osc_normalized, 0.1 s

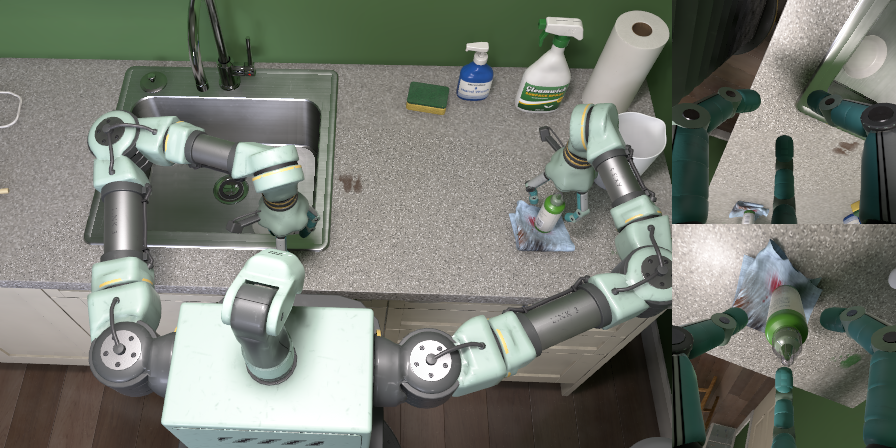R 464 -510 1026, 0 0 -100, 0 -100 0, 69, tips 0 -43 147, 37 21 146, -37 21 147. L 335 20 1069, 0 0 -100, 54 84 0, 46, tips 0 31 147, 27 -15 146, -27 -15 146. Camera -235 -117 2169, 48 4 -88, 4 -100 -2

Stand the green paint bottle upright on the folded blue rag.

[-0.010, 0.008, 0.113, 0.000, 0.000, 0.000, 0.02, 0.000, 0.000, 0.000, 0.000, 0.000, 0.000, 0.000, 0.000, 0.000, 0.000, 0.000, 0.000, 0.000, 0.000, 0.000, 0.35, 0.000, 0.000, 0.000, 0.000, 0.000, 0.000, 0.000, 0.000, 0.000]
